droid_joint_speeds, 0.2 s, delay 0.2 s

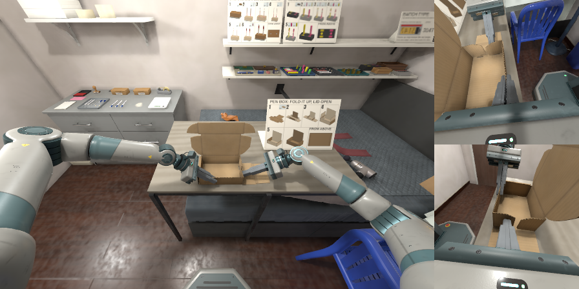R joints 36 46 -47 94 -70 62 -70, 570 -139 37, -1 86 -50, 100 0 0, 0. L joints 82 39 -113 110 -83 24 -32, 529 16 42, 1 -71 -70, -100 0 -1, 2. Torso joints 752. Base. Head 0 43. Camera 139 0 642, 73 0 -68, 0 -100 0

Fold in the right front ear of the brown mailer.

[-0.04, -0.02, -0.06, 0.17, -0.13, -0.12, 0.16, 1.00, 0.00, 0.00, 0.00, 0.00, 0.00, 0.00, 0.00, 1.00, 0.000, 0.000, 0.000, 0.00, 0.00, 0.00]
